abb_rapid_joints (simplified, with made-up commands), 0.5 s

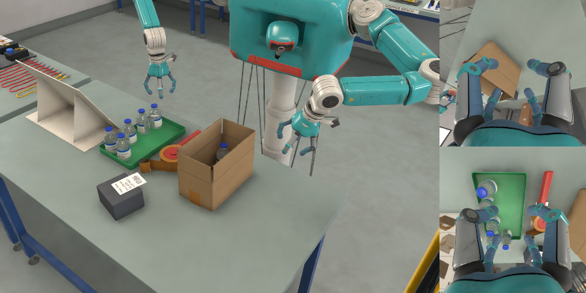R joints 64 85 -89 125 79 -62 13, 335 -366 224, 0 2 -100, 74 68 1, 66, tips 0 -39 123, 40 0 123, 0 40 123, -39 0 123. L joints 54 64 -57 109 92 -72 -40, 423 230 281, -1 -35 -94, 2 94 -35, 66, tips 0 40 123, 39 0 123, 0 -39 123, -39 0 123. Torso joints 645. Base. Camera 1299 558 969, -66 -44 -61, -56 83 1
T_ROB_R: MoveAbsJ [64.3,84.9,-89.0,124.5,79.3,-61.6,12.8], v10, fine, tool0;
T_ROB_R: g_MoveTo 66.0;
T_ROB_R: Set_thumb [0.0,-39.5,123.2];
T_ROB_R: Set_index [39.5,0.0,123.0];
T_ROB_R: Set_middle [0.0,39.9,123.0];
T_ROB_R: Set_ring [-39.4,0.0,123.3];
T_ROB_L: MoveAbsJ [54.0,64.4,-56.9,109.2,92.4,-72.4,-39.6], v10, fine, tool0;
T_ROB_L: g_MoveTo 65.7;
T_ROB_L: Set_thumb [0.0,39.7,122.9];
T_ROB_L: Set_index [39.2,0.0,123.0];
T_ROB_L: Set_middle [0.0,-39.4,122.9];
T_ROB_L: Set_ring [-39.4,0.0,122.9];
Set_torso [645.2];
Set_base [0.0,0.0,0.0];

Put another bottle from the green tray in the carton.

T_ROB_R: MoveAbsJ [56.4,92.0,-94.0,119.6,76.2,-50.9,1.4], v300, fine, tool0;
T_ROB_R: g_MoveTo 65.9;
T_ROB_R: Set_thumb [0.0,-39.3,123.1];
T_ROB_R: Set_index [39.6,0.0,123.0];
T_ROB_R: Set_middle [0.0,40.2,123.0];
T_ROB_R: Set_ring [-39.7,0.0,123.4];
T_ROB_L: MoveAbsJ [54.2,64.6,-56.7,109.3,92.7,-72.7,-39.6], v10, fine, tool0;
T_ROB_L: g_MoveTo 66.1;
T_ROB_L: Set_thumb [0.0,39.3,123.0];
T_ROB_L: Set_index [40.0,0.0,122.8];
T_ROB_L: Set_middle [0.0,-39.7,123.0];
T_ROB_L: Set_ring [-39.7,0.0,123.0];
Set_torso [641.5];
Set_base [-0.1,0.0,0.0];
